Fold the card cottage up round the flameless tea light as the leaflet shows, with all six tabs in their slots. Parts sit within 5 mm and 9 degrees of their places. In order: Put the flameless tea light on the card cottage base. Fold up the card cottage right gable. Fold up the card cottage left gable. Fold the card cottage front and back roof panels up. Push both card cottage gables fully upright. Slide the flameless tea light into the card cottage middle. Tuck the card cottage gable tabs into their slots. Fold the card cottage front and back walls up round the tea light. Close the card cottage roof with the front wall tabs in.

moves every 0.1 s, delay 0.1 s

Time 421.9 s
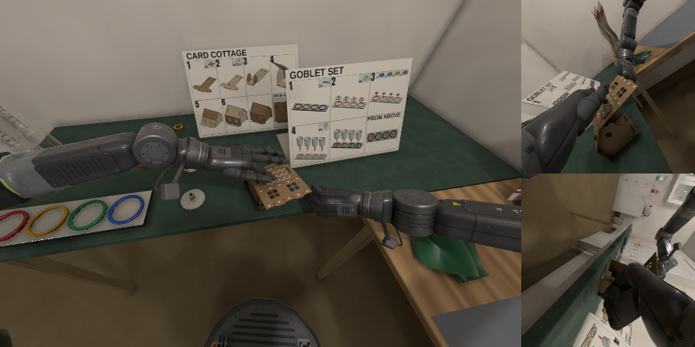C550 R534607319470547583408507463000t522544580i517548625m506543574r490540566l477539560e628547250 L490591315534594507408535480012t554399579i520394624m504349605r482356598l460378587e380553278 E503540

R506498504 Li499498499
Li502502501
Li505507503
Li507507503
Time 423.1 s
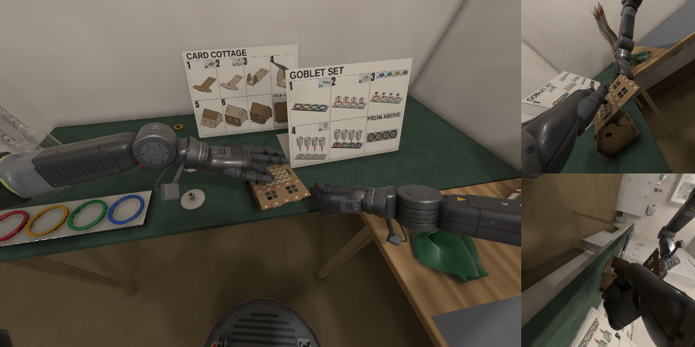C550 R536607320471547583407508463000t522544580i517548625m506543574r490540566l477539560e627544250 L490591315534594507408535481011t554399579i518397625m504349605r482356598l460378587e380553278 E503540

Li500506502
L499501500501500501500i505506502
L497503500503499501500i507506502
L497506499504498502500i507502501
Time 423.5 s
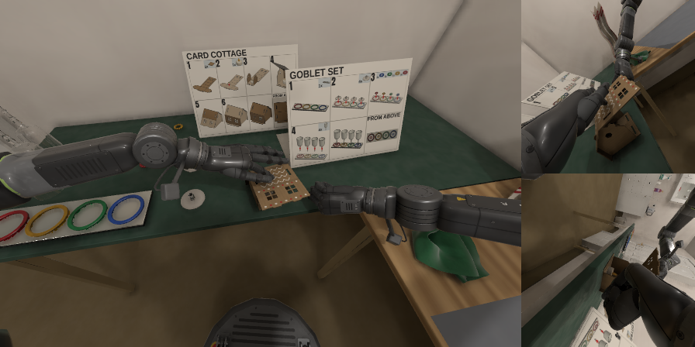C550 R536607321471547583407508463000t522544580i517548625m506543574r490540566l477539560e627544250 L490591316534594508408535481010t554399579i519398625m504349605r482356598l460378587e380553278 E503540

R499499499 L498508497506498502500i506503501
L499509497507497502500
L499509498509497503500i500501500
L499510498509497503500i495502501
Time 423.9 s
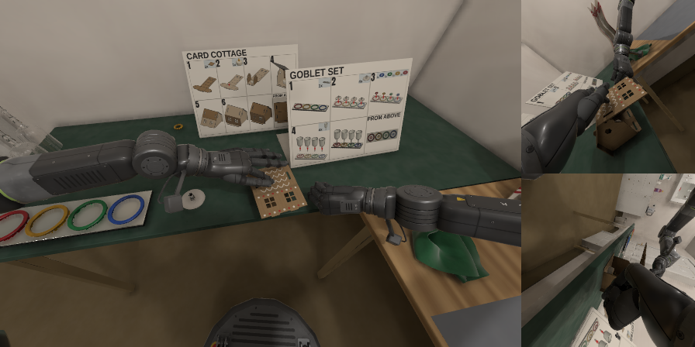C550 R536607320471547583407508463000t522544580i517548625m506543574r490540566l477539560e627544250 L489594316532593517408535480011t554399579i526397625m504349605r482356598l460378587e379553277 E503540

L500510497510497503500i493505501e499501499
L500510498509496502500i493506501
L499509500510496503500i494506501
L498510501509496503500i497506502
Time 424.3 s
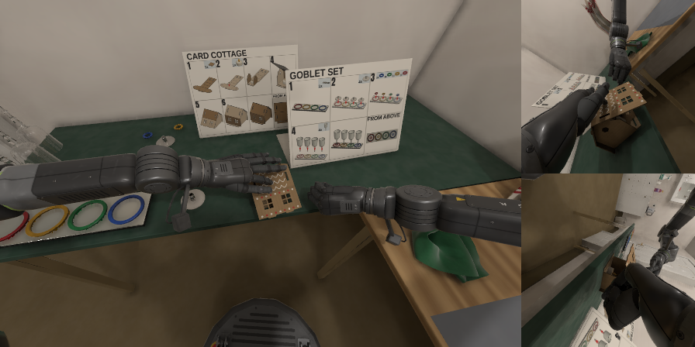C550 R536607321471547583407508463000t522544580i517548625m506543574r490540566l477539560e627544250 L489597316528591530408535481011t554399579i517398625m504349605r482356598l460378587e378554276 E503540

L498509501508497502500i502506502
L499507501506498501500i507506502
L499506501505498502500i507504502
L499506500i506505502
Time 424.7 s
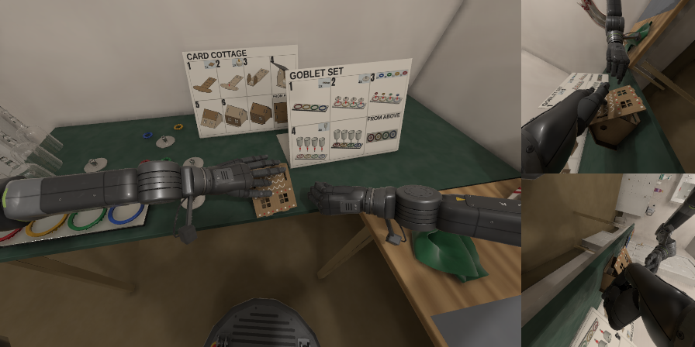C550 R536607321471547583407509463000t522544580i517548625m506543574r490540566l477539560e627544250 L489600317526587541408536481011t554399579i521396625m504349605r482356598l460378587e378560275 E503540

Li506506502
L500504500i505504501
Li502503501
Li498500500
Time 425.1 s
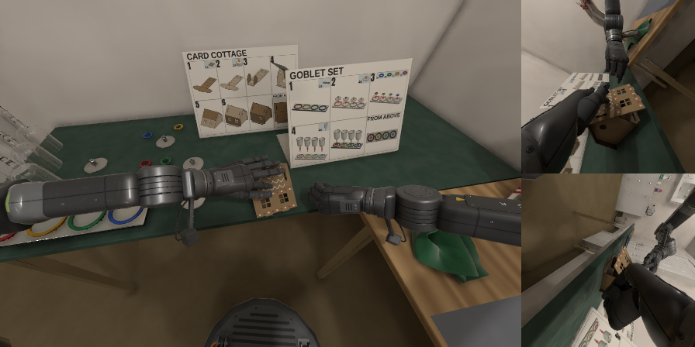C550 R536607321471547583407509463000t522544580i517548625m506543574r490540566l477539560e627544250 L489600317525587542408536481011t554399579i525397625m504349605r482356598l460378587e378561275 E503540

Li494497499
L499504501i493496498
L499502502i493495497
R500499499 L499502501i495495498
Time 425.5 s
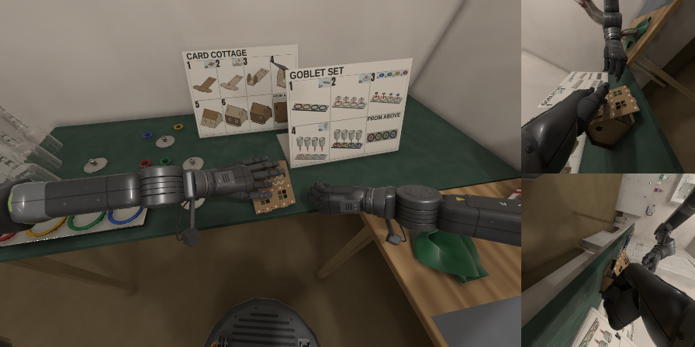C550 R536607321471547583407508463000t522544580i517548625m506543574r490540566l477539560e627544250 L488602317524588542408534481012t554399579i519394624m504349605r482356598l460378587e378561275 E503540

L499501501i499495498
L499501502i505496499
L499501503i505502501
Li504504502
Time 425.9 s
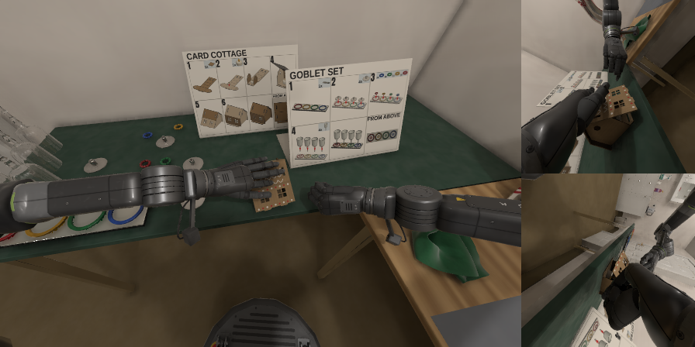C550 R536607321471547583407508463000t522544580i517548625m506543574r490540566l477539560e627544250 L488602318524588542408534481015t554399579i519390622m504349605r482356598l460378587e378561275 E503540

Li502507503
Li503506502
Li503507503
hold
L499500499i499506502
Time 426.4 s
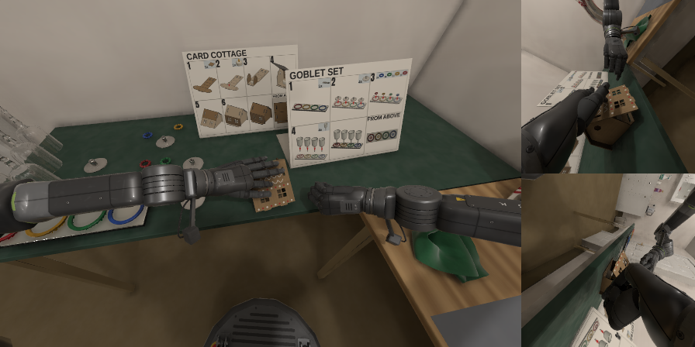C550 R536607321471547583407508463000t522544580i517548625m506543574r490540566l477539560e627544250 L488602319524588542408534481013t554399579i523393624m504349605r482356598l460378587e378561275 E503540

L499497497i497505502
L500495496i495505502
L501492496i497500500
L501492497i500497499
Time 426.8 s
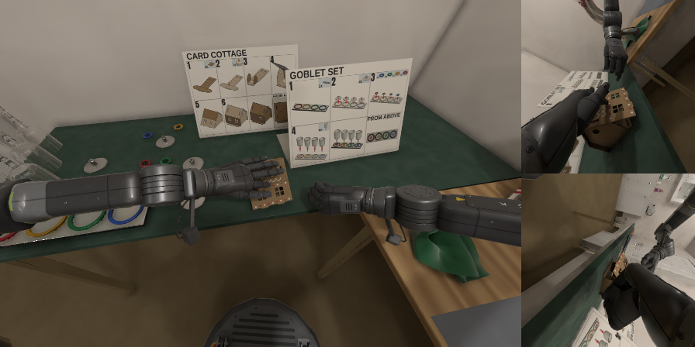C550 R536607321471547583407508463000t522544580i517548625m506543574r490540566l477539560e627544250 L488601318524588542408534481010t554399579i519398625m504349605r482356598l460378587e378561275 E503540

L500492497
L500494497i502498499
L500496497
hold
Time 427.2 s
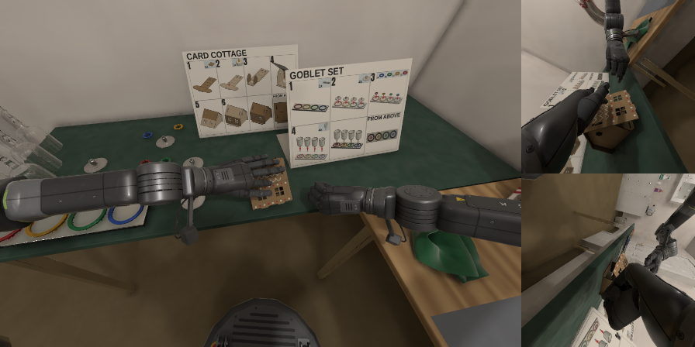C550 R536607321471547583407508463000t522544580i517548625m506543574r490540566l477539560e627544250 L488599317524588542408534481011t554399579i521396625m504349605r482356598l460378587e378559275 E503540

hold
hold
R496494498499501500500 L498495505497501499500
R491489496 L495491511494502499500
R484483495498502499500 L493486518491503498500e500471503
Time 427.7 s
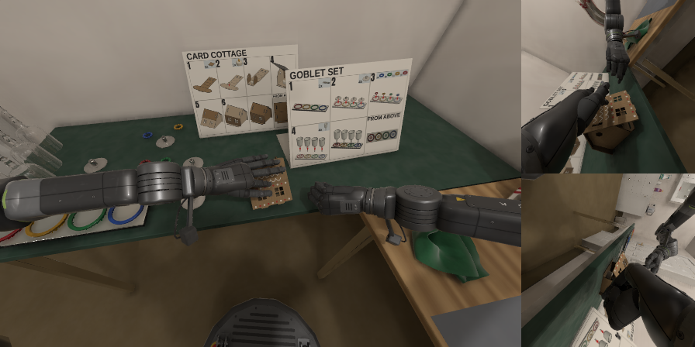C550 R536606320472548583407508464000t522544580i517548625m506543574r490540566l478539560e627543251 L488598318525589539408534481010t554399579i521399626m504349605r482356598l460378587e378557276 E503540

R480481495497503499500 L492484520489504498500
R476480496496503499500 L493483521487504497500
R475483496496503498500 L493484519487504497500
R473484496495503498500 L494486518486504498500
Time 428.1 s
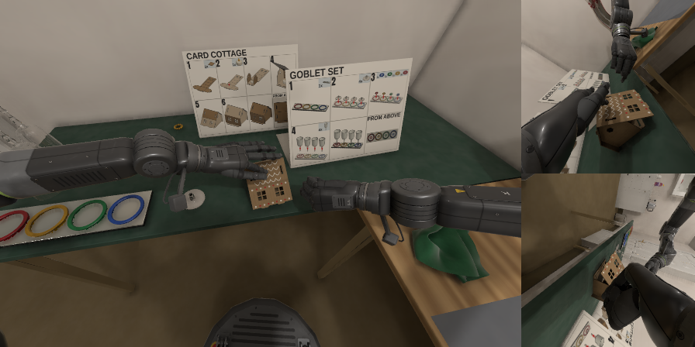C550 R528599319475552582406508467000t522544580i517548625m506543574r490540566l477539560e622535257 L485593325529593524408534480010t554399579i521399626m504349605r482356598l460378587e379548277 E503540

R472485495495503498500 L495488517486504498500
R473487496495504498500 L496492516486504498500
R474488496495503498500 L497495516487504497500
R473490499494503499500 L495501519486504498500
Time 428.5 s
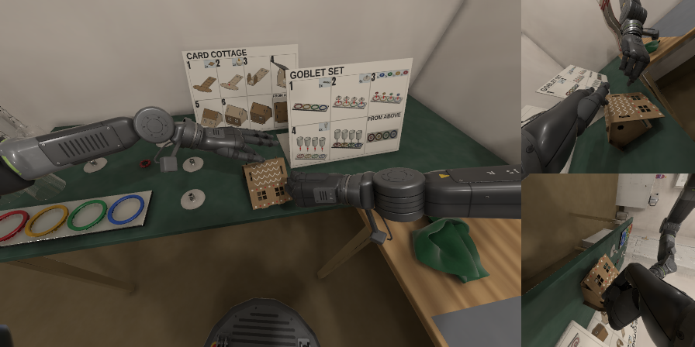C550 R519595318480557580405509470000t522544580i517548625m506543574r490540566l477539560e616529264 L484589331532595508408532479010t554399579i521399626m504349605r482356598l460378587e382550280 E503540

R472490502494502499500e468475522 L494508520486504498500e517510515
R473492505494501499500 L494513520487503498500
R477493507495501498500 L496515517487503498500
R482496506496501499500 L499516510488503498500
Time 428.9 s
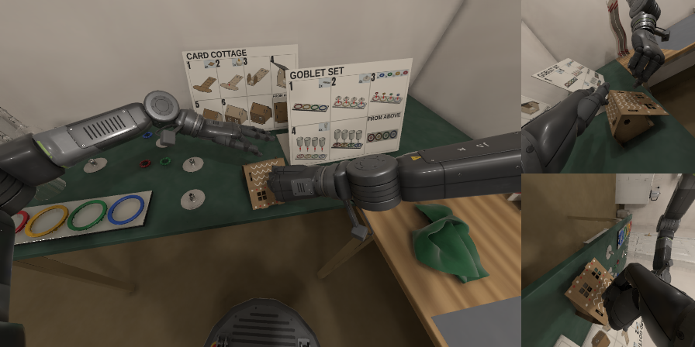C550 R507592319484565575404508472000t522544580i517548625m506543574r490540566l477539560e601517274 L482593339535593487408531478010t554399579i521399626m504349605r482356598l460378587e390556287 E503540

R487496505498501499500 L501514504489503498500
R493499503499500500500 L501512500492503498500
R496502503 L501508499494502499500
R498505503
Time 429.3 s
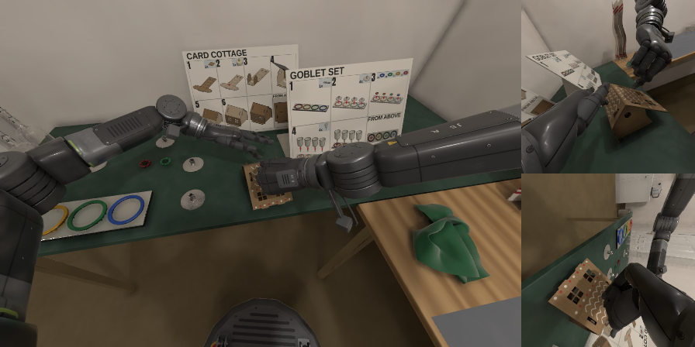C550 R503591320485567573404509473000t522544580i517548625m506543574r490540566l477539560e597515276 L482598340536589473408531477010t554399579i521399626m504349605r482356598l460378587e394560289 E503540

R499505503 L501501499499500500500
R499505503
R499505502
hold
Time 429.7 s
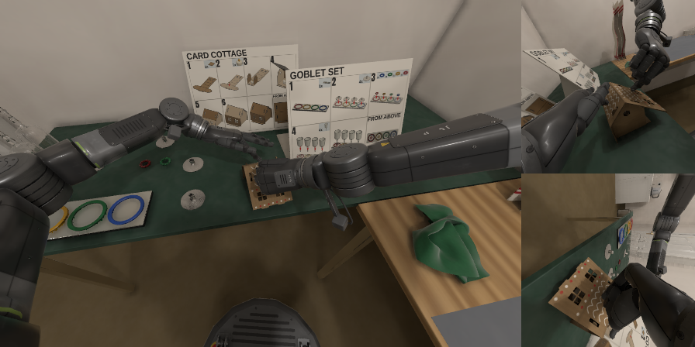C550 R502594322485567573404508473000t522544580i517548625m506543574r490540566l477539560e596518278 L482599340537588471408531477010t554399579i521399626m504349605r482356598l460378587e395561290 E503540

R501501500
hold
hold
R500499499
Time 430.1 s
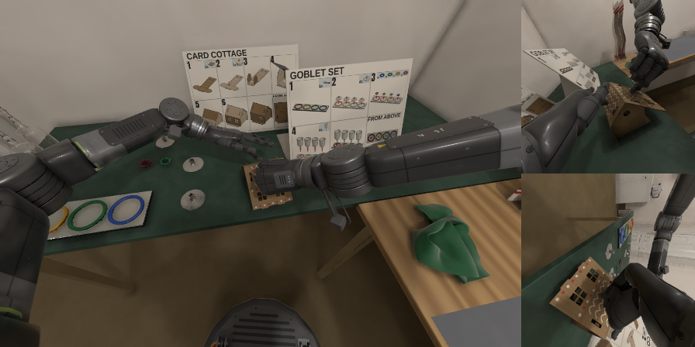C550 R502595322485567573404508473000t522544580i517548625m506543574r490540566l477539560e596518279 L482599340537588471408531477010t554399579i521399626m504349605r482356598l460378587e395561290 E503540

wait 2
R499501500
R499502501 L501499498
R499503502 L502500498
R500502502i500499500 L502501498
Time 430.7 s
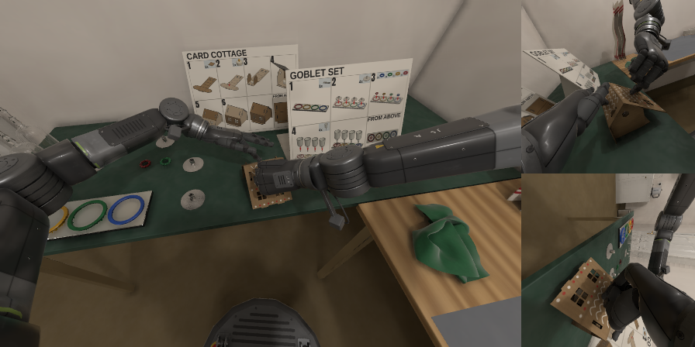C550 R502595323485567573404508473000t522544580i517548624m506543574r490540566l477539560e596519279 L482599340537588471408531477010t554399579i521399626m504348605r482356598l460378587e395561290 E503540

R500503502 L502502497i500494498
R500504503i500501500 L501502497i501494498
R500504503 Li502494498
R501505503 L501501497i503495498
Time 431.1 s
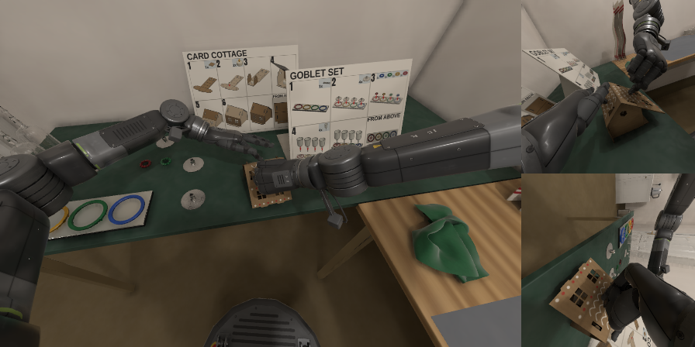C550 R501596324485567573404508472000t522544580i518545624m506543574r490540566l477539560e596520280 L482600340537588471408531477012t554399579i520394624m504348605r482356598l460378587e395561290 E503540

Li504495498
Li504497499
R501503501 Li505497499
Ri499504502 Li504499500
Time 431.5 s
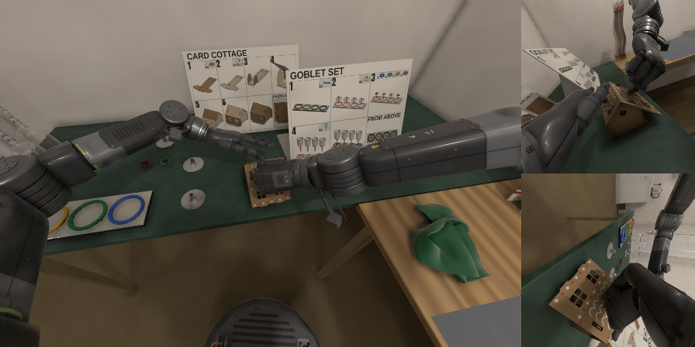C550 R501596324485567573404508472000t522544580i518545623m506543574r490540566l477539560e595520281 L482600339537588471408531477015t554399579i522390623m504348605r482356598l460378587e395561290 E503540

Ri499505502 Li503503501
Ri499505502 Li501508503
Ri499505502 Li499510503
Ri499506502 L501500497i498506502
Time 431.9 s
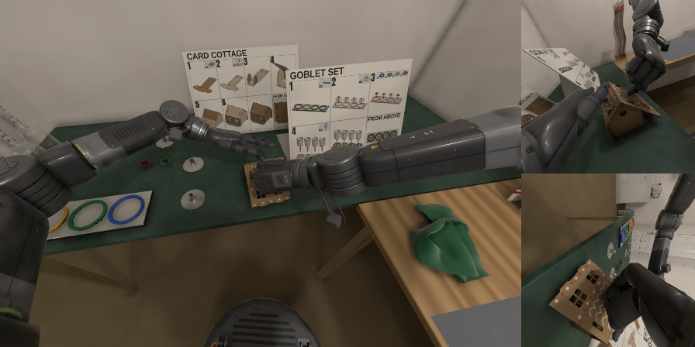C550 R501596324485567573404508472000t522544580i518546624m506543574r490540566l477539560e595521281 L482600339537588471408531476014t554399579i523392623m504348604r482356598l460378587e395561290 E503540

R501503501i499507502 L501501497i497506502
R500503502 L500502497
R500504503i499507502 Li500506502m500498497
Li502507502
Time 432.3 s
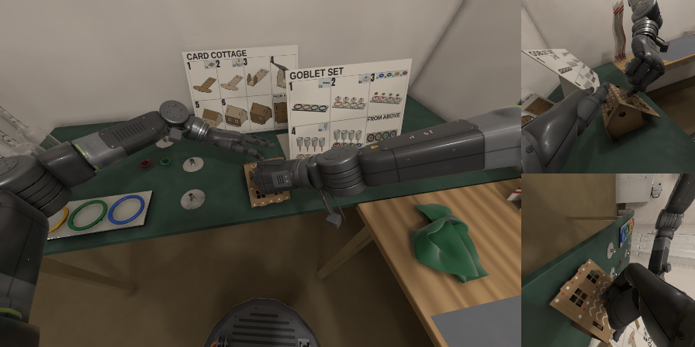C550 R501596325485567573404508472000t522544580i518546624m506543574r490540566l477539560e595521281 L482600339538588471408532477013t554399579i519393624m504348605r482356598l460378587e394562290 E503540

Li504507503
Li506506502
Ri499509503 Li506506502
L501502497i506506502
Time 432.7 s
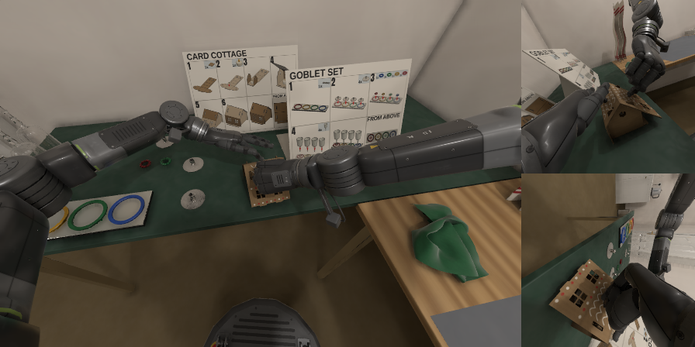C550 R501596325484567573404508472000t522544580i518546624m506543574r490540566l478539560e595521281 L482600339538588471408532476013t554399579i521393624m504349605r482356598l460378587e394562290 E503540

R501503502i498510503
R501501501i498509503 L501500498i503506502
R502498498500502500500 L501499499i501506502
R502497494 L501497500i499506502
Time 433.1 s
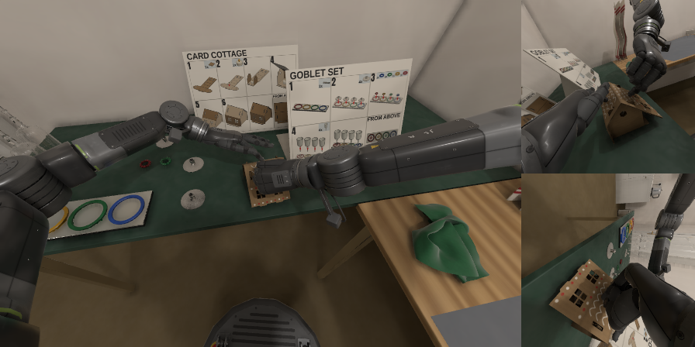C550 R501596324485567573404508473000t522544580i517548625m506543574r490540566l477539560e595520281 L482600340538588471408531476013t554399579i523393624m504349605r482356598l460378587e395562290 E503540

R503498490501502501500 L501497500i497505502
R503502487502501501500i499506501 L500496501i495505502
R504507486503501502500i501496499 L500495502i495506501
R504510487503500502500i501496499 Li497501500
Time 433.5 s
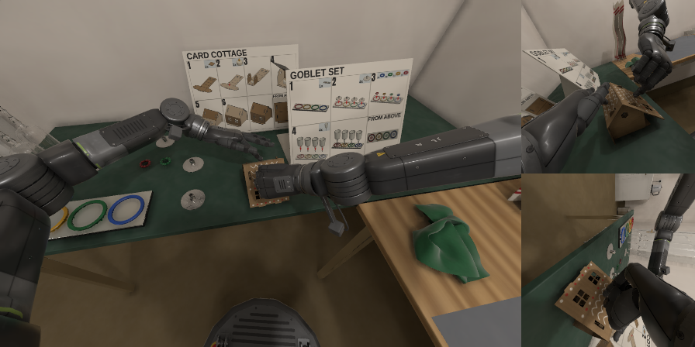C550 R502597320486566574404508475000t522544580i516556627m506543574r490540566l477539560e598523279 L483599340537588471408531477010t554399579i520399626m504349605r482356598l460378587e395561290 E503540

R504512488503500502500i501492498 Li501494498
R503512489503499501500 Li503492498
R503512489503499501500 Li503493498
R503511490503500501500
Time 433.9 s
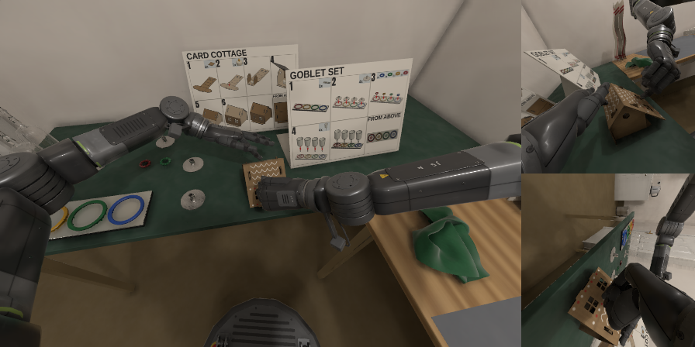C550 R503602316484562577404506474000t522544580i517548625m506543574r490540566l477539560e603534279 L482598340537588471408531477011t554399579i520396625m504349605r482356598l460378587e396561290 E503540

R503510491503500501500
R503508493
R502505495502500500500
R501503497501500500500
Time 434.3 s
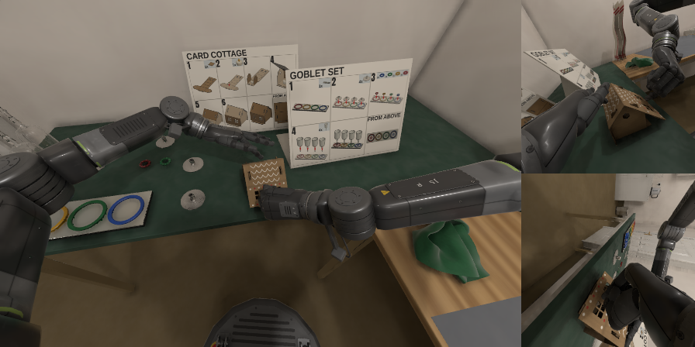C550 R504605313483560579403506475000t522544580i517548625m506543574r490540566l477539560e606541279 L482598340537588471408531477012t554399579i521395624m504349605r482356598l460378587e396561290 E503540

hold
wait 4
R501499500
hold
hold
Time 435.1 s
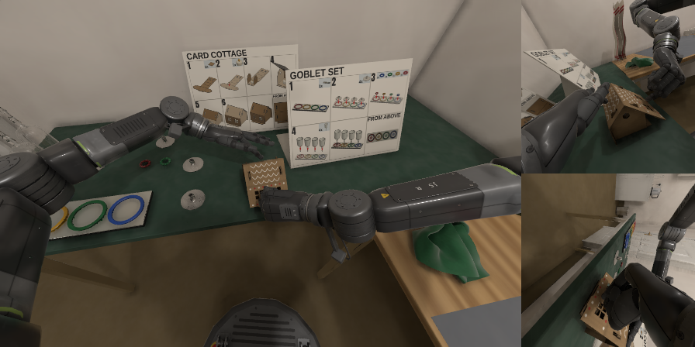C550 R505606313483559579403506475000t522544580i517548625m506543574r490540566l477539560e606542279 L482598340537588471408531477012t554399579i521395624m504349605r482356598l460378587e396561291 E503540

hold
R497501500500502501500
R494503501500503502500 L501500499
R494504502501503502500 L501501498
R496504503502501501500
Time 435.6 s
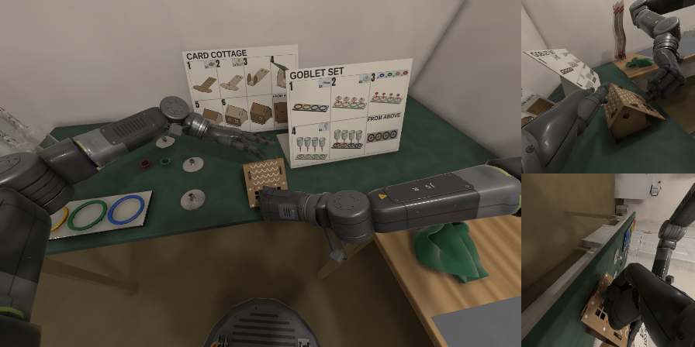C550 R504606314484559579403505477000t522544580i517548625m506543574r490540566l478539560e605543280 L482598340537588471408531477012t554399579i521395624m504349605r482356598l460378587e396561291 E503540

R498504503504500501500 L500500497
R499505503506500501500
R500506505508500502500i500501500 L500500497
R500506506508499502500 L500501497
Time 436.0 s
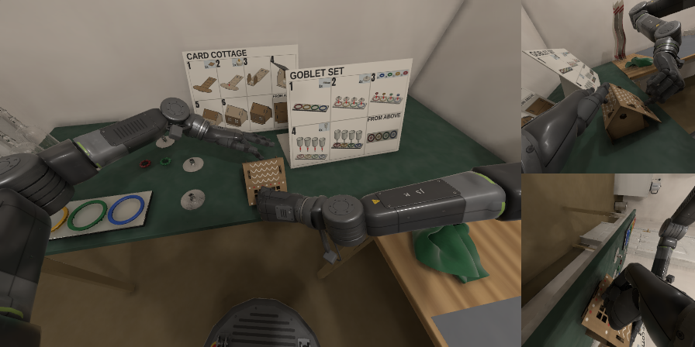C550 R503608315484554583403505478000t522544580i517547624m506543574r490540566l477539560e605551280 L483599340537588471408531477012t554399579i521394624m504349605r482356598l460378587e395561290 E503540

R500506506508499502500 Li501500500
R500505505507500501500i500502501 Li502500500
R500504505506500501500i500502501 Li503501501
R500503504504500501500i499503501 Li503502501
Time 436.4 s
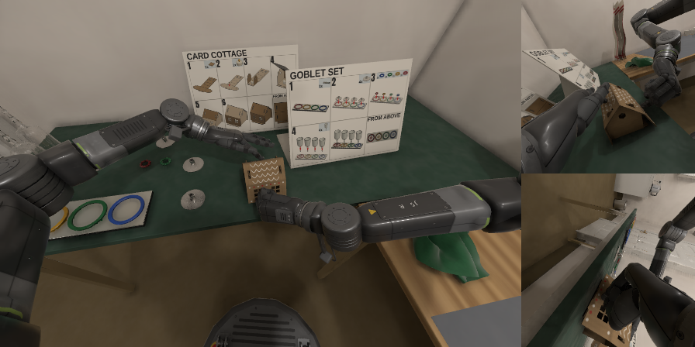C550 R502610317482546587403505477000t522544580i518546624m506543574r490540566l478539560e606557279 L483599340537588471408531477013t554399579i520393624m504349605r482356598l460378587e395561290 E503540

Ri499503501 Li503503501
Ri499503501 Li502505502
Ri499503501 Li501506502
Ri499503501 Li500506502
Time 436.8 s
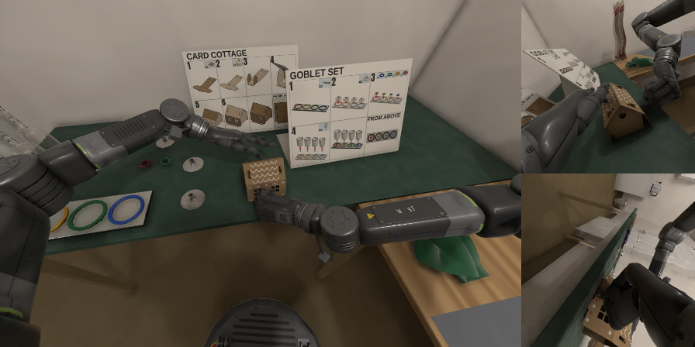C550 R502611318482543588403505477000t522544580i517547624m506543574r490540566l478539560e606559278 L482599340537588471408531477013t554399579i522393624m504349605r482356598l460378587e395561290 E503540

Li500507502
R501500501501500500500i499504501 Li499506502
R500500502502500500500
R500501503502500501500 L500501497i501506502
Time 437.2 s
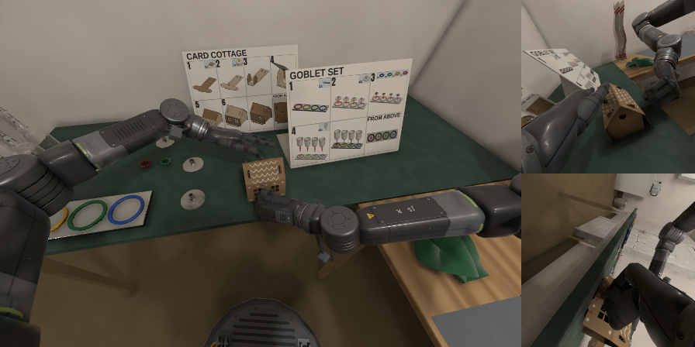C550 R502611318482543589403505477000t522544580i517548624m506543574r490540566l478539560e606559278 L483599340537588471408531477012t554399579i520395624m504349605r482356598l460378587e395561290 E503540

R499502503502500501500 Li502505502
R499502503503500501500 L501502497i503503501
R499501503503500500500i499505501 Li505501501
R500501504 Li506500500
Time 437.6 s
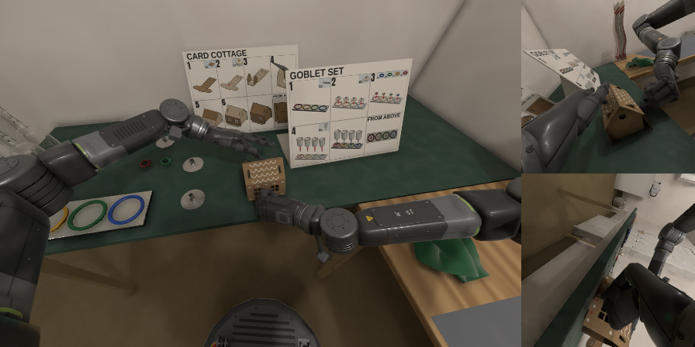C550 R502611319481540590403504477000t522544580i517547624m506543574r490540566l477539560e607562278 L483599340538588471408532476011t554399579i520396625m504349605r482356598l460378587e395561290 E503540

Re498498502 Li506499500
R500500504i499506502
Li503506502
Ri499507502 Li500507503
